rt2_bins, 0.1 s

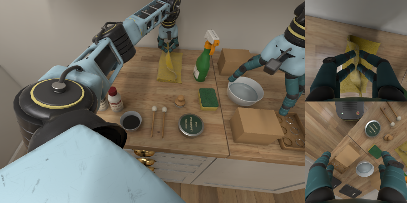R 466 93 1121, 0 0 -100, 0 100 0, 112, tips 19 -66 131, 19 66 131, -19 66 131, -19 -66 131. L 592 543 940, 16 10 -98, 81 -59 8, 1, tips 19 10 128, 19 -7 128, -19 -8 129, -19 9 129. Camera 101 60 1416, 38 46 -80, 77 -63 0

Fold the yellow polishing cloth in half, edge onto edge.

0 128 128 128 128 128 128 0 128 128 128 128 128 128 128 128 128 128 128 128 133 127 126 134 125 117 255 128 128 128 128 128 128 128 128 128 128 128 128
